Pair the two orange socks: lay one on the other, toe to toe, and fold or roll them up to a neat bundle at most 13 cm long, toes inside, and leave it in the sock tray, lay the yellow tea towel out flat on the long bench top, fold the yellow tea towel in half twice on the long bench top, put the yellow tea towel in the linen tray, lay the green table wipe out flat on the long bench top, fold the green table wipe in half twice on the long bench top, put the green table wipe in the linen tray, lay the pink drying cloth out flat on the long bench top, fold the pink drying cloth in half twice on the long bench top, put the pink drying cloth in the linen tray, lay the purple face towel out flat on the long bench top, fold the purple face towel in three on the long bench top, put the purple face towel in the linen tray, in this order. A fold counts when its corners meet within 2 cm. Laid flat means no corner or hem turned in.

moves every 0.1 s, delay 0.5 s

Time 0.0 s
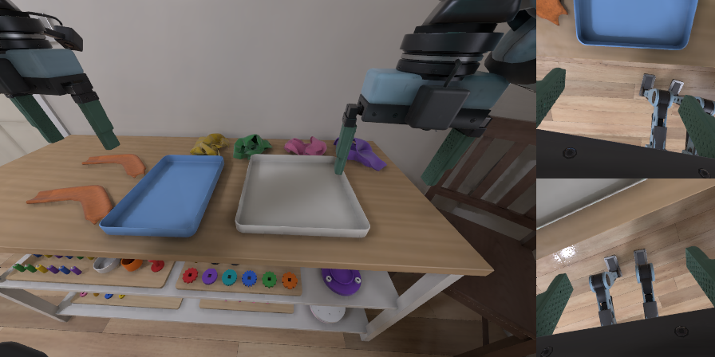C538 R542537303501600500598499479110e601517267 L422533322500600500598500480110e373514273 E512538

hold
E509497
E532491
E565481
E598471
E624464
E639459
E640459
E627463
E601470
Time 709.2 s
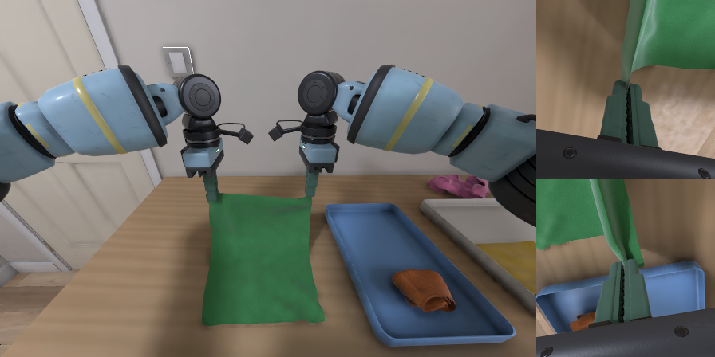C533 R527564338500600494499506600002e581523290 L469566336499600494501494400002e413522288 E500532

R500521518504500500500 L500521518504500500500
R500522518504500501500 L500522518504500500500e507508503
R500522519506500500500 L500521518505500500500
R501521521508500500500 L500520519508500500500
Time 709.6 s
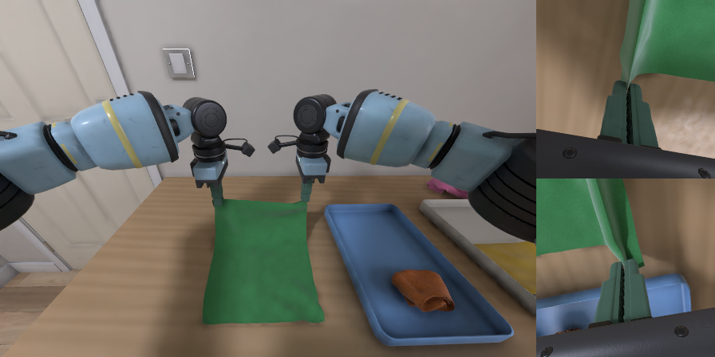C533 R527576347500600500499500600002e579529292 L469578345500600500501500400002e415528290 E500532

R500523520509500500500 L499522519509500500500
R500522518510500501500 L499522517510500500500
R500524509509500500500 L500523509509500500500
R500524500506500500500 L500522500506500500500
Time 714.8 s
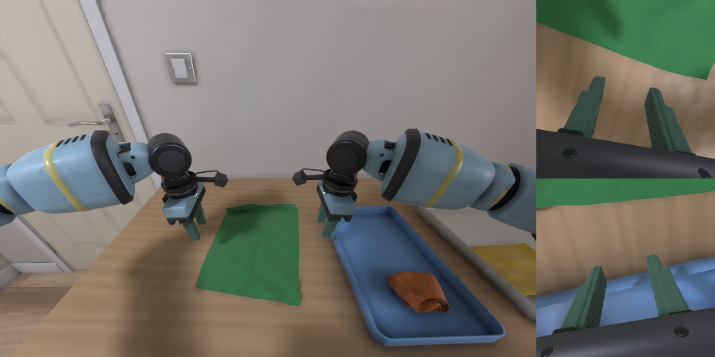C533 R538588333495600504499496600040e602538286 L456589332505600504502503400040e393536282 E500532

R479505471498506497490 L505506479498506502491
R481507471498506498500 L505508479499506502500
R482508469498506498500e491499504 L506509477499506502500
R483510469 L506509477
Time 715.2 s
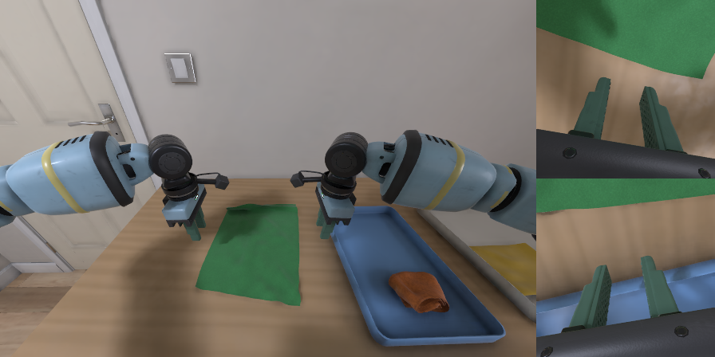C533 R533588326496600503504497600020e602538286 L458590327503600502497503400019e393536282 E500532

R483510470 L505509478499501501497e497500498
R483513471 L504510478
R484517474500500500503 L505513479
R488525481499500500503 L503522485
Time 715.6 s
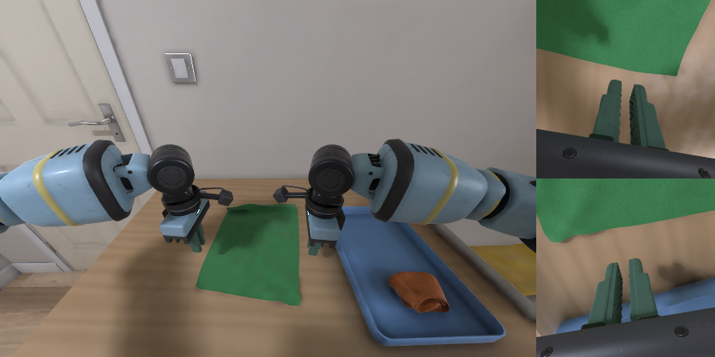C533 R526591314499600501512499599009e598538288 L460592319500600501489501401010e392537281 E500532

R493529490499500500496 L502527492
R498524496 L502522496
R500514499 L501513499
R500507500e501501500 L500507501
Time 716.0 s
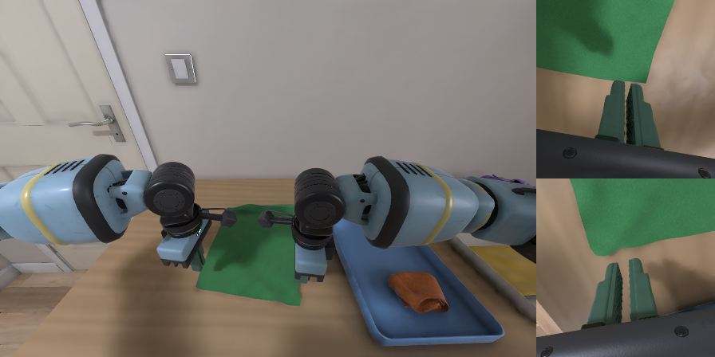C533 R519597302500600501513499599011e594540290 L462598309499600500488500401004e391539281 E500532

R500505500 L499505501
hold
L500502500
R502503499500499500500 L502501497500499500497
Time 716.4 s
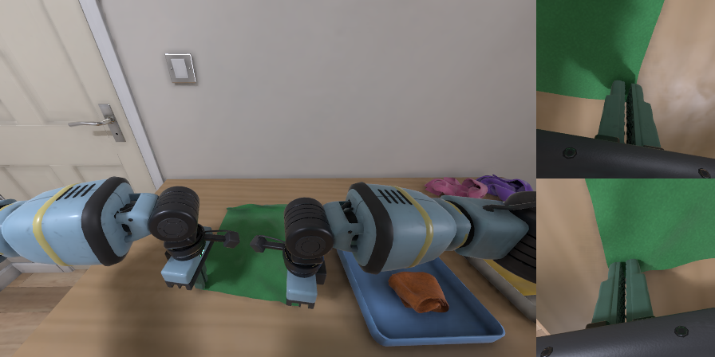C533 R517607299500600500513500599004e592546291 L463607307499600500488500401004e391543281 E500532

R504503497500498500500 L503501494500498500500e501497501
R506503495500497500500 L505501490500497500506
R508503493500497500500 L506501487500497500500
R509503493500497500500 L506502486500497500500
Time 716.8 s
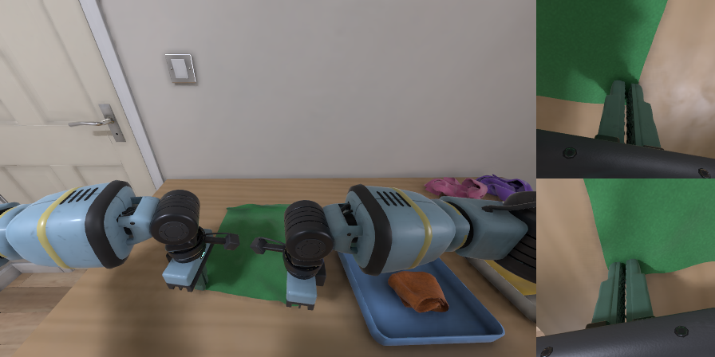C533 R517607300500600500513500599004e592545291 L462607307500600500488500401004e391544281 E500532

R508503493499496500500 L506502486499496500500
R508503493499496499500 L506502486499496500500
R507503493500496499500 L506502487499496500500
R505503496 L503502491
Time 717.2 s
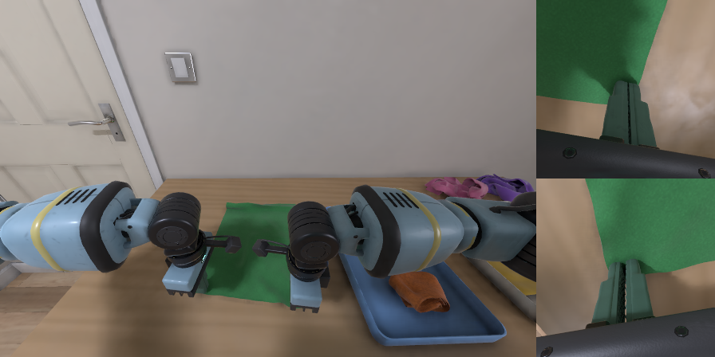C533 R519606298499600501509499600004e595545290 L464607303500600501492501400004e391543281 E500532

L501502496
L500502499500500500500
hold
hold
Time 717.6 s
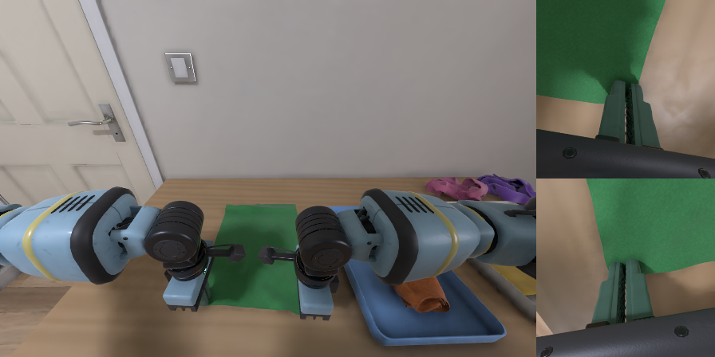C533 R522606295500600501503499600004e598545288 L467607297500600500498500400004e392543282 E500532

hold
R504502497499498500500 L502502494499499500500
R507502495499497500500 L504502488499497500500
R507502495 L505502488500497500500
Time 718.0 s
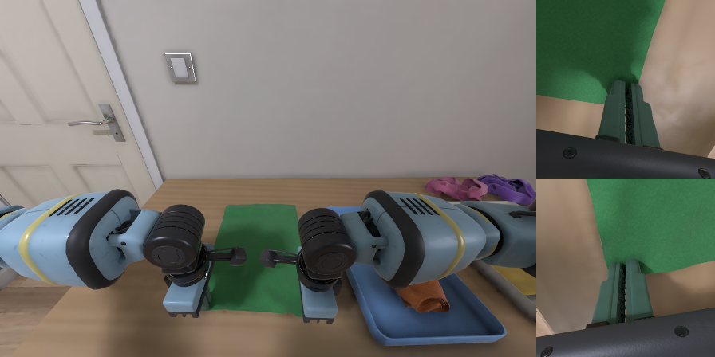C533 R522606295500600501503499600004e598545288 L467607297500600501498501400004e392543282 E500532

R504502497500498499500 L503502493
R502502498 L501502496
R501501499 L500500499
R501493500e501492499 L500492500
R501483502500500500508 L499482502500499500505
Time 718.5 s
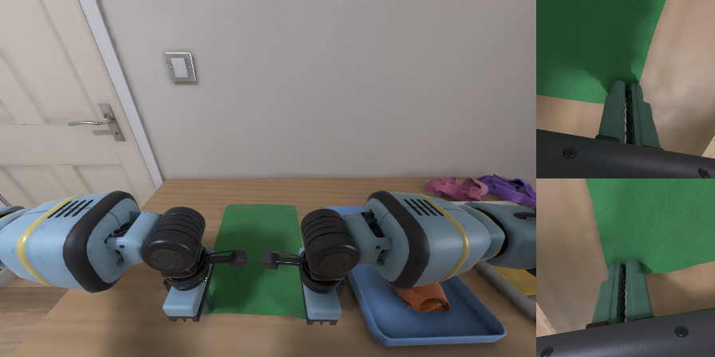C533 R524606293499600500500500600004e600545287 L468607294500600500501500400004e392543282 E500532

R502475511 L498475509
R505473520500500500510 L496474517499500500500
R506476529 L495477524
R505483534500500500504 L495482527500500500505
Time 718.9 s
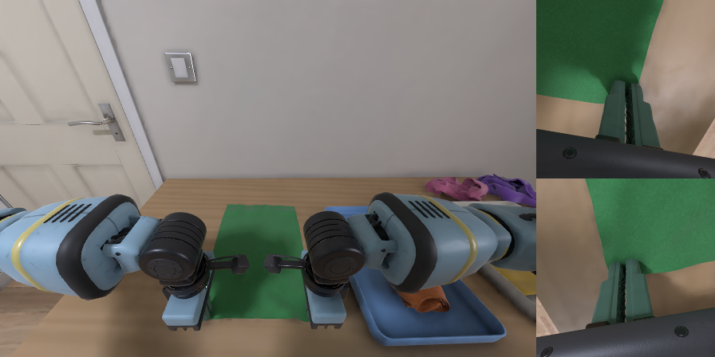C533 R525606293500600500499500600004e600544287 L469607292500600500501500400004e393543282 E500532

R503490537 L497490530
R501495538 L499496533e509496506
R499499539500500500500e487498506 L500500534
R499501539500500500503 L500500534
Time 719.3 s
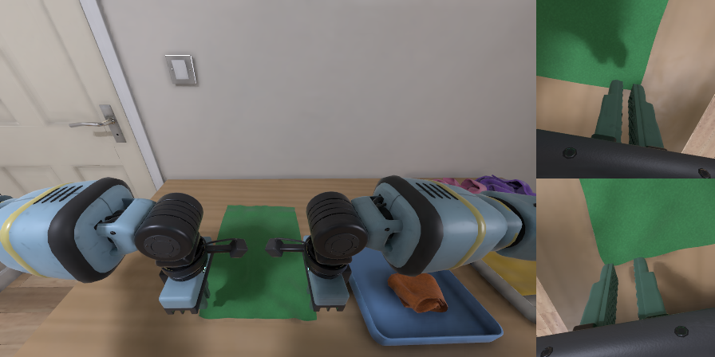C533 R526597299500600501499499600018e601540287 L468597298500600500502500400008e392539282 E500532

R500500540 L500499535
R501505538 L500503534
R500502540 L501501535
R499500540501500500505e477499507 L500502535500500500505
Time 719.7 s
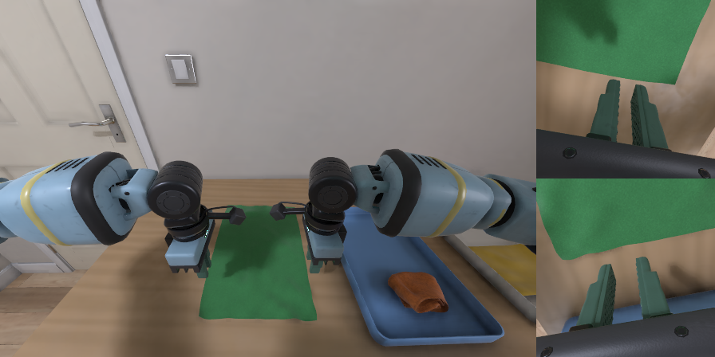C533 R527591316500600500499500600022e597538288 L466592312500600499502499400013e395535283 E500532

R498500538 L500502535
R498501538 L500502535
R498503538 L501503536
R498502537 L501502535
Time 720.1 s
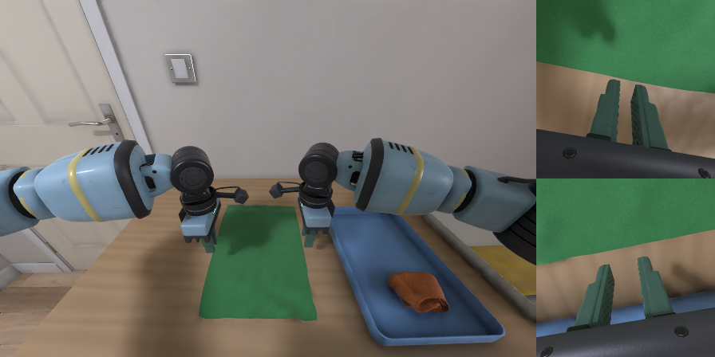C533 R527593332500600500499500600025e590540291 L467593326500600500502500400013e402537287 E500532

R499502529 L501501527
R499501519 L501500518
R500501509 L501500509
L500500503
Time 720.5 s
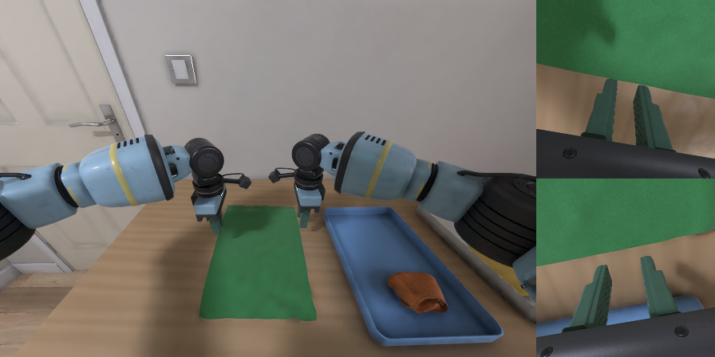C533 R527594349500600500499500600030e577541294 L467594342500600499502499400018e411539291 E500532

hold
R499500500 L500500500
hold
R499500498 L500500499501500500504
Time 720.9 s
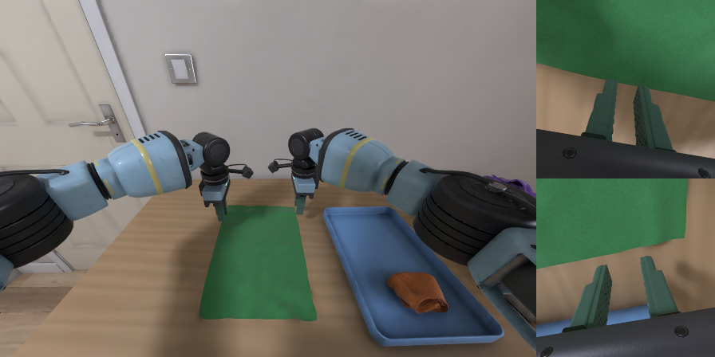C533 R526594360499600500499500600030e567542295 L467595352500600499502499400018e418540293 E500532

R498500485 L500501490
R497500471500501500505e531496498 L500501481500501500505
R497502463 L500502475e482497495
R496504461499501500505 L499503474500501500508
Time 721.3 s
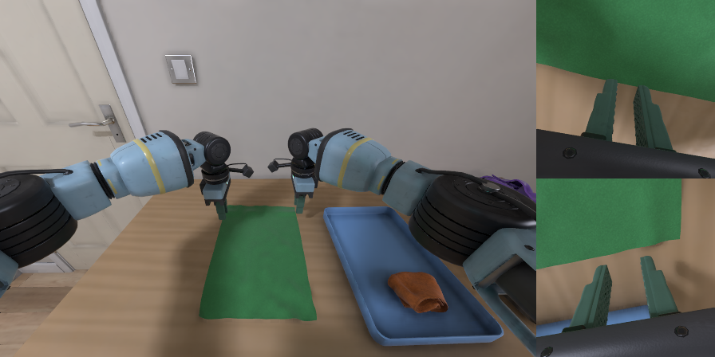C533 R526594360500600501499499600030e567542295 L467595352500600500502500400018e418540293 E500532

R495507461499501500500 L499505476500501500500
R495512464499502500500 L500511478499502500505
R497522475 L500521485
R500530487 L500529493
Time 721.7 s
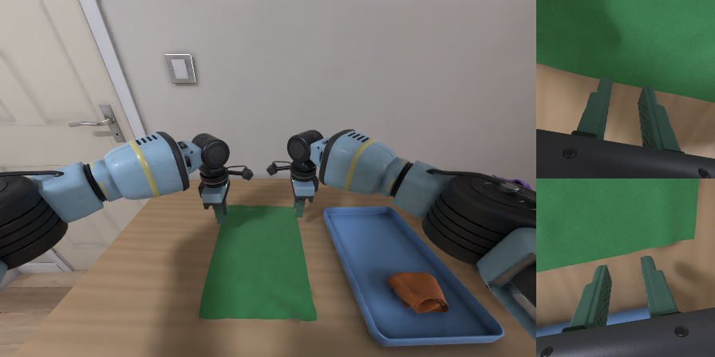C533 R525594349500600501500499600035e578540294 L467595345500600500501500400027e412539291 E500532

R500525495e503510500 L500525498
R500514499500501500500 L500514500e501504500
R500507500 L499507500
R500504500 L500503501
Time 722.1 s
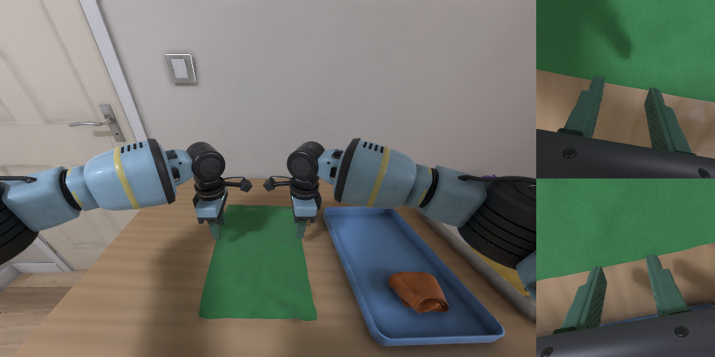C533 R523598336500600501502499600040e586543293 L467598337500600501499501400040e406541289 E500532

hold
R501504499499500500495 L500503500500501500494
hold
hold
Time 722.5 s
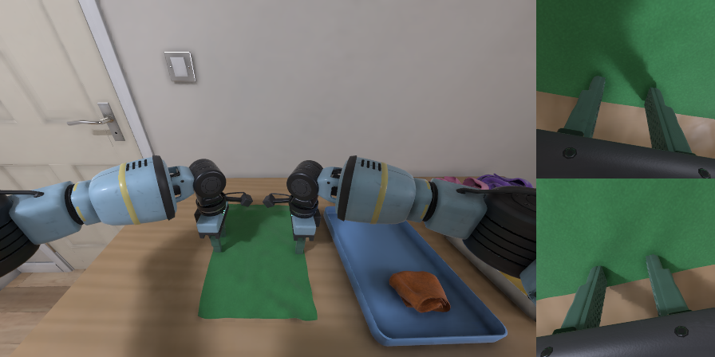C533 R523607334500600501503499600040e586545292 L467607336500600500499500400040e406545289 E500532

hold
hold
hold
hold
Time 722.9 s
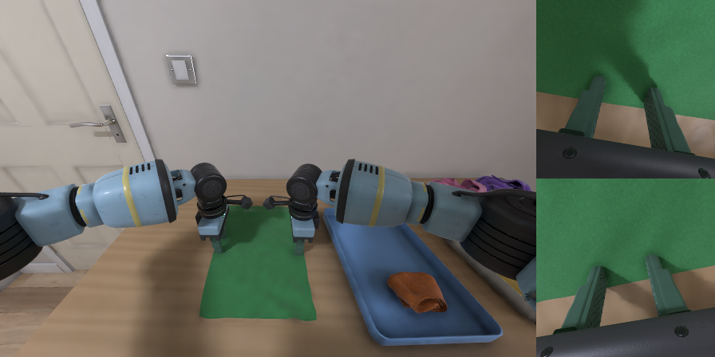C533 R523608334500600501503500600035e586546293 L467608336500600500498500400034e406545290 E500532

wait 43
R500504500500500500494 L500502500500500500494
hold
hold
R501504500500500500497
R501504500500500500494 L500503500499500500494
hold
R501504500500500500497
R501504500500500500494 L500502500500500500494
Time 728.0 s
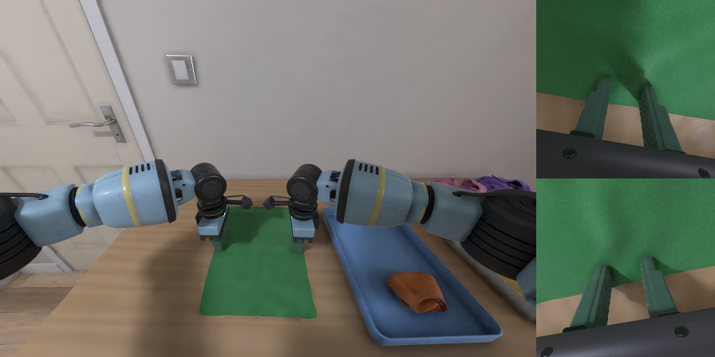C533 R523608334500600501503499600029e586546293 L467608336500600501498501400028e406545290 E500532

hold
R501504500500500499497
hold
hold
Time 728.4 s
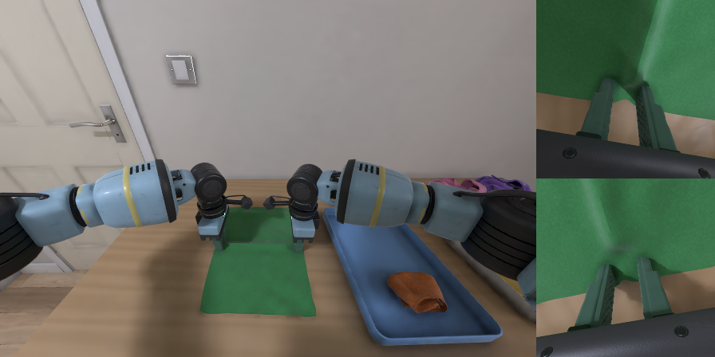C533 R523608334499600501503499600021e587546293 L467608336500600500498500400023e406545290 E500532

R501504501499500500496 L500503500500500500494
hold
hold
hold
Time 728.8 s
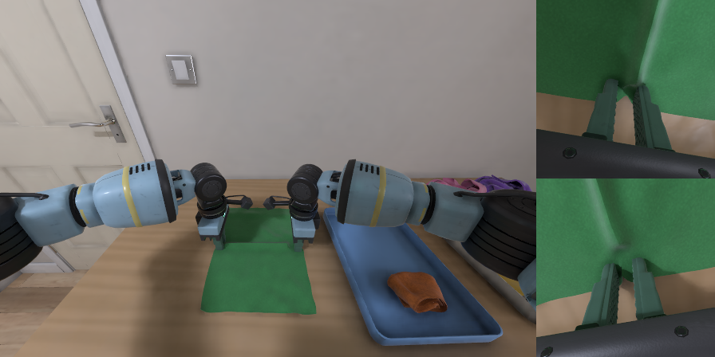C533 R523608334500600501503499600015e587546293 L467608336500600500498500400017e406545290 E500532

R500504500500500500497 L500502500499500500497
R500504500500500500504 L500502500499500500497
L499503501500500500497
R501504500500500500490
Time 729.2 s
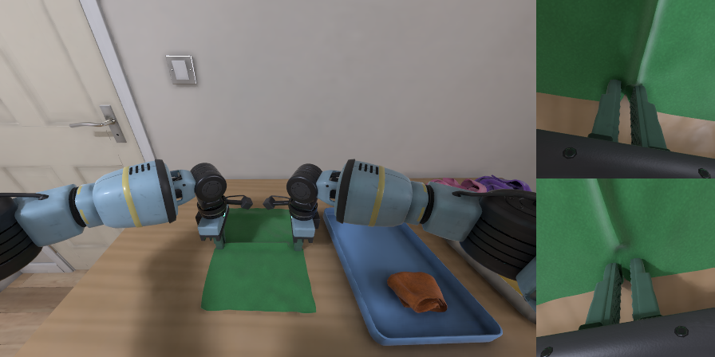C533 R523608334500600500503500600011e586546293 L467608336500600501498501400011e406545290 E500532

L499503500500500501506
R501504500500500500506
hold
hold
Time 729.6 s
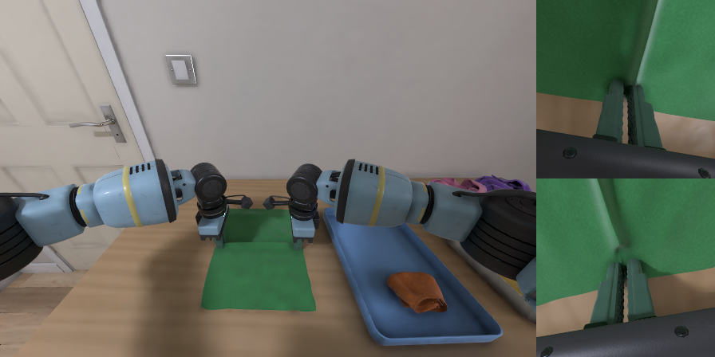C533 R523608334500600501503499600006e586546293 L467608336500600500498500400002e406546290 E500532

R501504500499500499495 L500502500500500500495
hold
hold
hold
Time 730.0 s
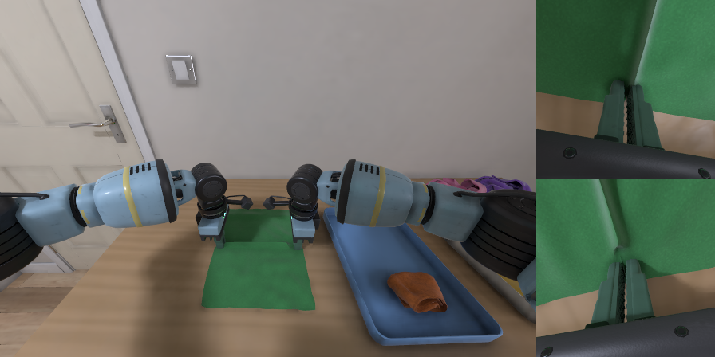C533 R523608334499600501503499600005e587546293 L467608336499600501498500400005e406545290 E500532

R500504500500500500500
hold
hold
hold
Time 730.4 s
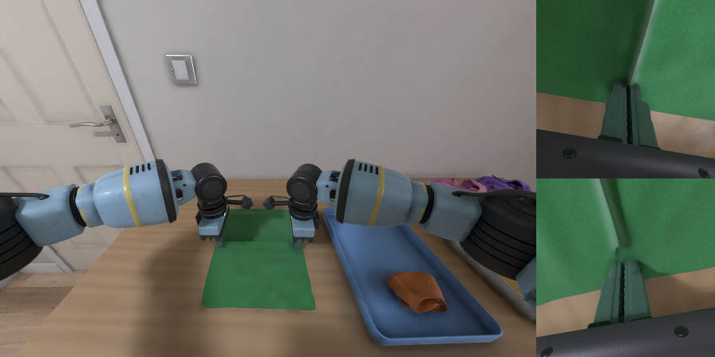C533 R523608334500600501503499600002e586546293 L467608336499600501498501400001e406545290 E500532

R501497500 L499495500
R501489500 L499487500
R501479501 L499478500
R500474500501500500500 L500473499
R500472500502500500500 L500472500501500500500
R500472500502500500500 L499472501502500500500
R500471500502500500500 L499472501502500500500e498483498
R501472500502500500500 L500471501502500500500
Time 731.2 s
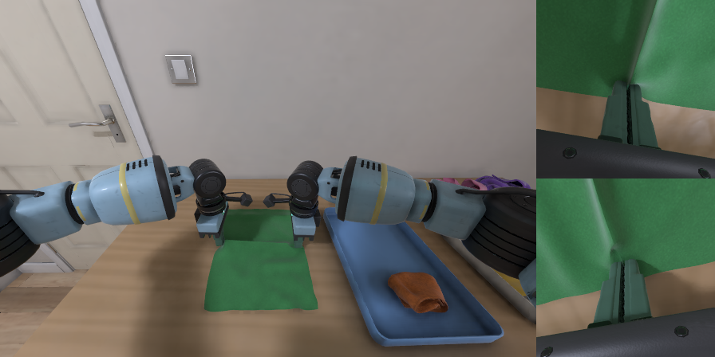C533 R523603334500600501503499600002e587544292 L467603336499600501498501400001e406543289 E500532

R501472500502500500500 L501472501503500500500
R501471500502500499500e501482497 L501471501503500500500
R501473500503499499500 L500473501503500500500
R500473502505499500500 L500473503504500500500
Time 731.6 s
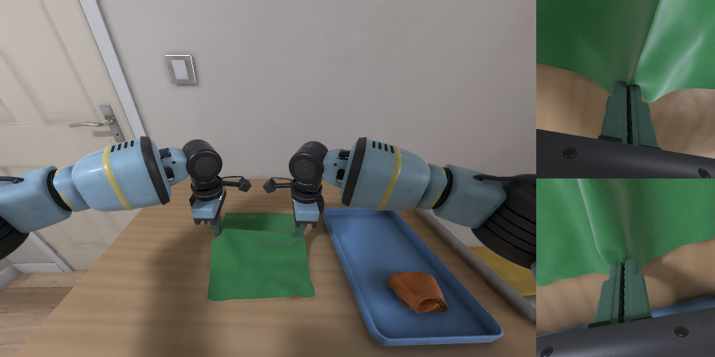C533 R523590334500600504503496600002e588538292 L467590336500600503498503400001e405536288 E500532

R500474506506499500500 L500473506506499500500
R500474511506500500500 L500475510506499500500e502484497
R499476516507500500500 L499477514507499500500
R499479520508499500500 L499480518508499500500
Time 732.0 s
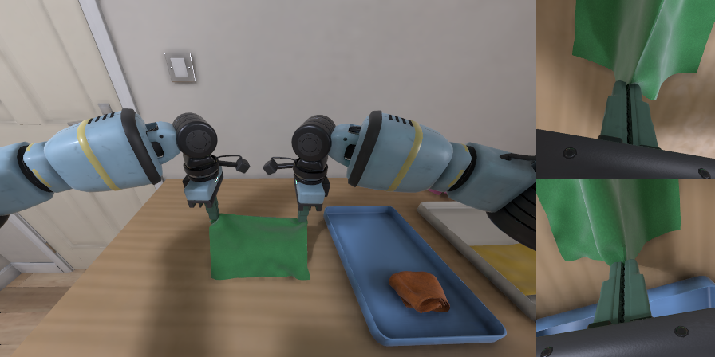C533 R524577334500600508502492600002e588530291 L467577336500600507498507400001e405530287 E500532

R500487524508499500500 L499487522509499500500
R501493529509499500500e494495500 L500493525509499500500
R502497531509499499500 L501497528508500500500
R503498530508499499500 L502499528508500501500
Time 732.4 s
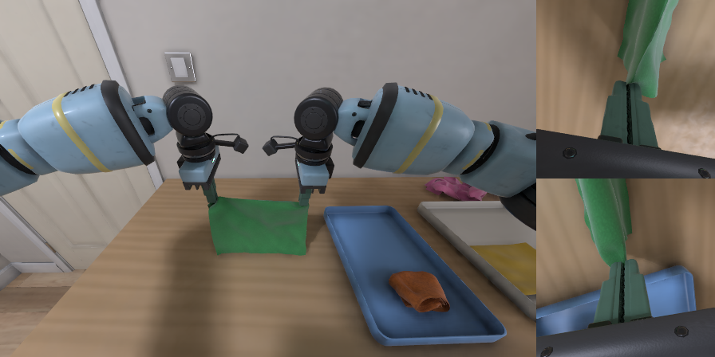C533 R523566338500599517502483599002e587525290 L467566340500599516500516401001e406524286 E500532

R502498529507499500500 L502499528507499500500e511498504
R502499527506500500500 L503500526506499500500
R502500522505500500500 L502500521505499500500
R502502515503500500500 L501501514503500500500
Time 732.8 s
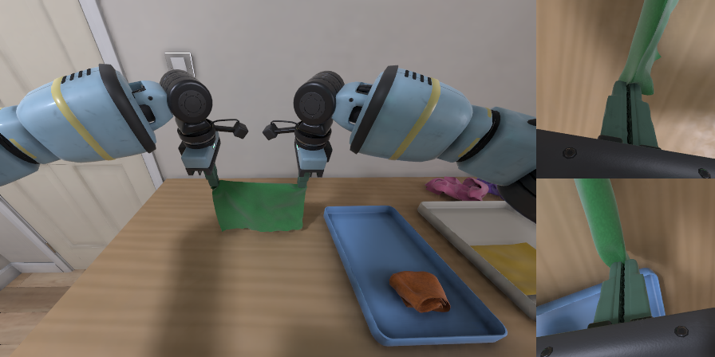C533 R524561349500596529500471596002e584522290 L467562350500596528501528404001e408523287 E500532

R501500508 L500499507502500500500
R500499502501500500500
hold
hold
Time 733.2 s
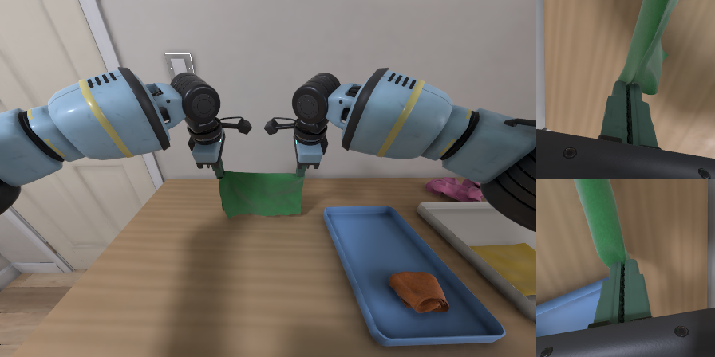C533 R525562361500593536499464593002e580524291 L468563362499593536502536407001e414524289 E500532

hold
hold
hold
hold
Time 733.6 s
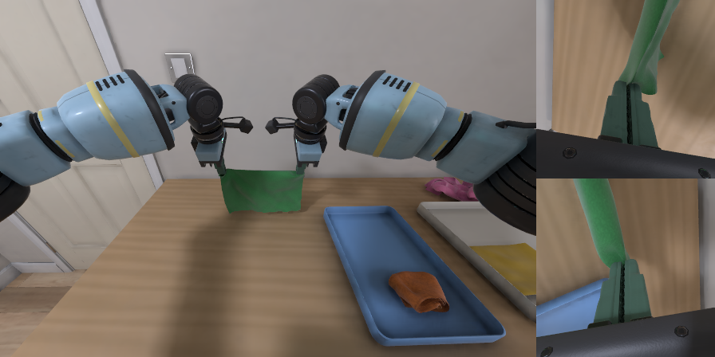C533 R525562363499593538499462592002e580524291 L468562363499593538502538407001e414524290 E500532

hold
hold
hold
hold
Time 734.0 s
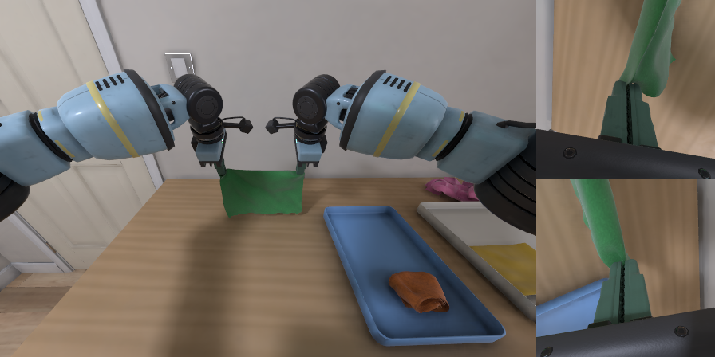C533 R525562363499593538499462593002e580524291 L468562363499593538502538407001e414524289 E500532

hold
hold
hold
hold
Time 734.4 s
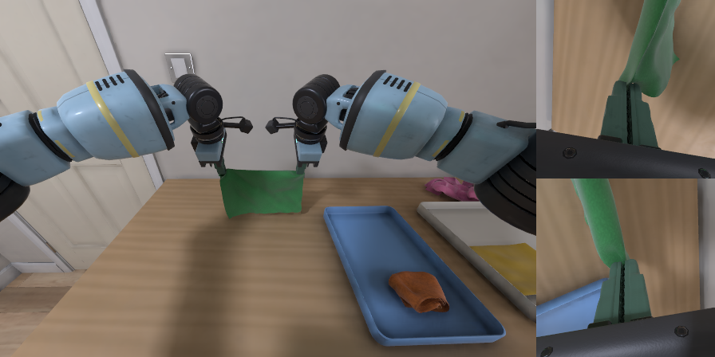C533 R525562363499593538499462593002e580524291 L468562363499593538502538407001e414524289 E500532

hold
hold
hold
hold
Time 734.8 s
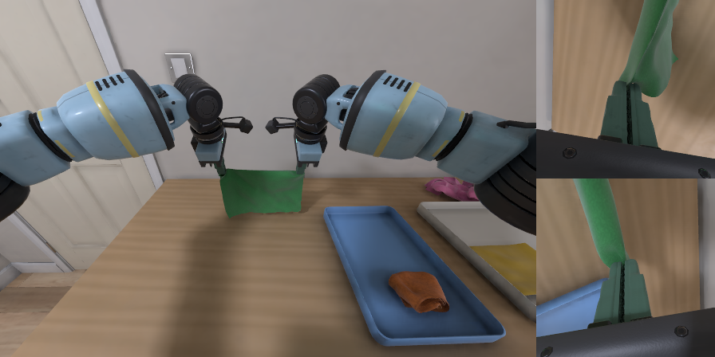C533 R525562363499593538499462593002e580524291 L468562363499593538502538407001e414524289 E500532

hold
hold
hold
hold
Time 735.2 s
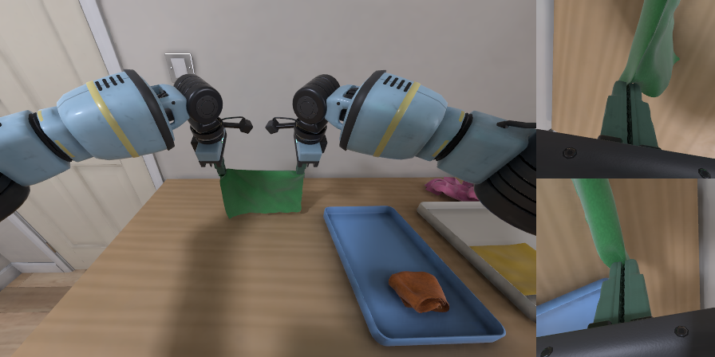C533 R525562363499593538499462593002e580524291 L468562363499593538502538407001e414524289 E500532

hold
R500501506502500500500 L499500507502500500500
R500501513504500500500 L499500513504500500500
R500503519507500500500 L500502519507500500500
R500505522509500500500 L500505521509500500500
R501510519509500500500 L500510517510500500500
R500513511509500500500 L500514510509500500500
